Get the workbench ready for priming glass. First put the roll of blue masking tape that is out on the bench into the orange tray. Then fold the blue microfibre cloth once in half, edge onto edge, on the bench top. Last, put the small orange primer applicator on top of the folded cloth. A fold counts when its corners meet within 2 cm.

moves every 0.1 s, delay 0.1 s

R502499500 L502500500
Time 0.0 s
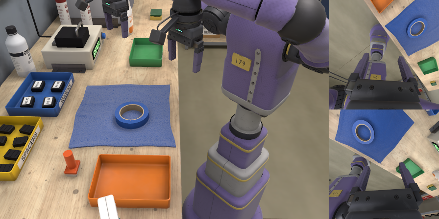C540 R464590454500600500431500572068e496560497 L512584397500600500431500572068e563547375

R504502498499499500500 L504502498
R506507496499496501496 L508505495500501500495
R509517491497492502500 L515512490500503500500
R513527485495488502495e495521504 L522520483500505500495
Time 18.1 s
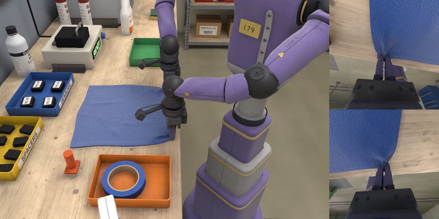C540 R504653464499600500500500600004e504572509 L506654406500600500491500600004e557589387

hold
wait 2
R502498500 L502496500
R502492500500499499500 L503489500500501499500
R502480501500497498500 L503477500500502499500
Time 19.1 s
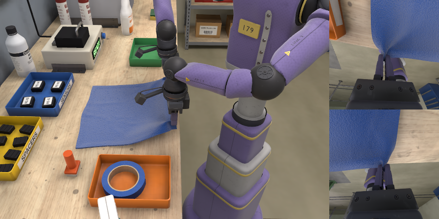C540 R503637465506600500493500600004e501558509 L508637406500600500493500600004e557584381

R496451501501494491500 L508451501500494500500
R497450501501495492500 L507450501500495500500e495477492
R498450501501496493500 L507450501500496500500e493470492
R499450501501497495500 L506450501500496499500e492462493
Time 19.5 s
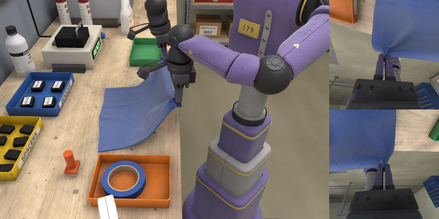C540 R501616465517598502486500599004e504538508 L510615406500600500485500599004e557576375

R500451500501497496500 L504450501e493455495
R500451500501498497500 L504450501500498500500e496455497
R500451501501498497500e508493501 L504451500500498500500e498456500
R501454501501498497500e511491502 L504455500500498500500e500458503
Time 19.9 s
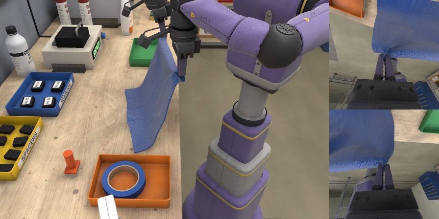C540 R500594465522597504482500598004e512527509 L511594407500600500482500598004e555558372

R501461501500498497500e509490498 L503460501500498500500e501465505
R502472500 L503471500e501477505
R502482500 L502482500500499500500e501485504
R501491500 L502492500
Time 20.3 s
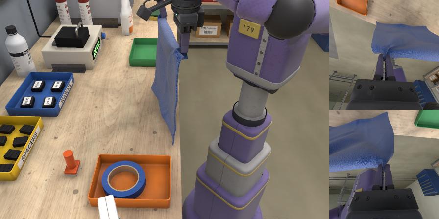C540 R500580465525597505480501598004e517523510 L512579407501600500480500598004e555543373

hold
R502499501
hold
hold
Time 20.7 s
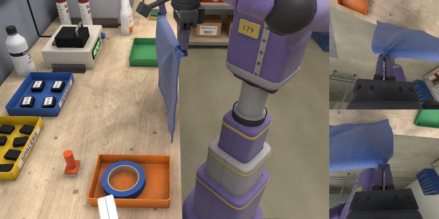C540 R500578465526597505480501598004e517523510 L512578407501600500480500598004e556541374

hold
hold
hold
hold
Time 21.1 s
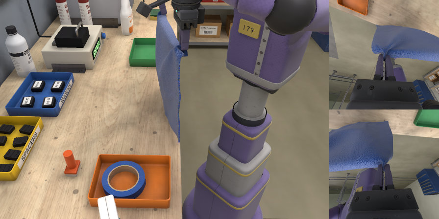C540 R500578465526597505480500598004e517523510 L512578407501600500480500598004e556542374

hold
hold
hold
hold
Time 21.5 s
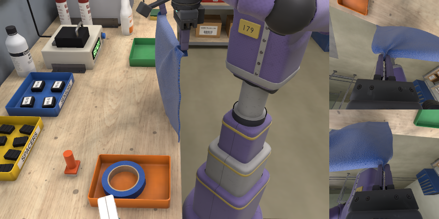C540 R500578465526597505480500598004e517523510 L512578407501600500480500598004e556542374

hold
hold
hold
hold
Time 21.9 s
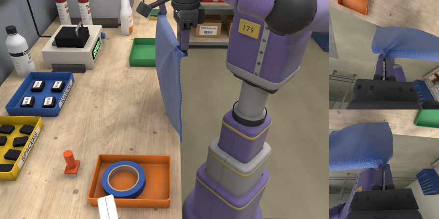C540 R500578465526597505480500598004e517523510 L512578407501600500480500598004e556542374

hold
hold
hold
hold
